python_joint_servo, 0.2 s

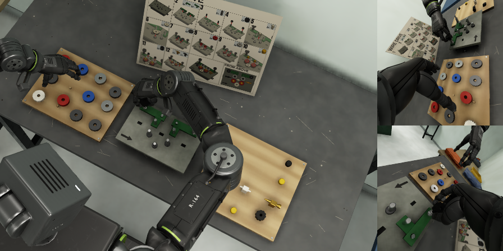R joints 81 15 -102 68 121 -51 -62, 527 43 92, 0 0 -100, -18 98 0, 17, tips 12 22 104, 25 48 104, 0 56 105, -8 34 51, -17 33 46. L joints 73 81 -87 118 88 -42 -11, 449 281 144, 0 0 -100, -71 71 0, 81, tips 13 10 103, 18 -89 104, 3 -90 105, -11 -90 102, -24 -88 86. Torso joints 809. Base. Camera 34 -251 1396, 35 10 -93, 46 -89 8
right.servo_j([1.422, 0.255, -1.785, 1.185, 2.114, -0.895, -1.081])
right.gripper.move(0.017)
right.move_thumb(0.012, 0.022, 0.104)
right.move_index(0.025, 0.048, 0.104)
right.move_middle(0.000, 0.056, 0.105)
right.move_ring(-0.008, 0.034, 0.051)
right.move_little(-0.017, 0.033, 0.046)
left.servo_j([1.270, 1.412, -1.521, 2.053, 1.530, -0.736, -0.192])
left.gripper.move(0.081)
left.move_thumb(0.013, 0.010, 0.103)
left.move_index(0.018, -0.089, 0.104)
left.move_middle(0.003, -0.090, 0.105)
left.move_ring(-0.011, -0.090, 0.102)
left.move_little(-0.024, -0.088, 0.086)
torso.move(0.809)
base.move(0.000, 0.000, 0.000)

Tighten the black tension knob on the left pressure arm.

right.servo_j([1.421, 0.249, -1.783, 1.175, 2.116, -0.898, -1.083])
right.gripper.move(0.004)
right.move_thumb(0.018, 0.061, 0.084)
right.move_index(0.017, 0.034, 0.097)
right.move_middle(0.004, 0.036, 0.095)
right.move_ring(-0.008, 0.034, 0.050)
right.move_little(-0.017, 0.033, 0.045)
left.servo_j([1.269, 1.409, -1.521, 2.047, 1.533, -0.736, -0.196])
